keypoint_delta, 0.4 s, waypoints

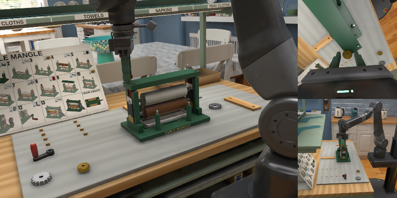R -80 201 839, 0 100 0, -2 0 -100, 43. Base. Camera 1184, -2 32 95, 100 7 0

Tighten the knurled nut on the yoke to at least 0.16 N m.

R500500500500500495500500504 B500500500
